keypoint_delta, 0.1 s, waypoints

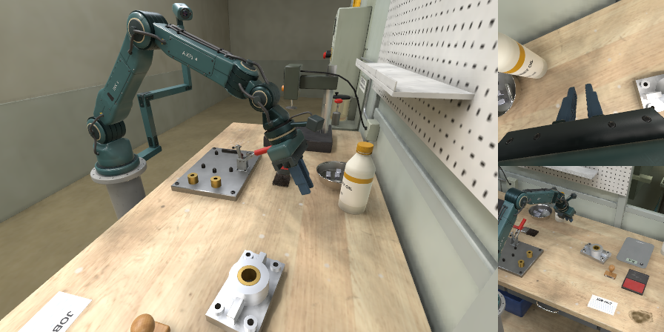R 125 291 450, 43 88 -22, -44 -1 -90, 17. Camera 413, -1 47 89, 100 2 0

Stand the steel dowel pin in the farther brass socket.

R550499567499502507501502505
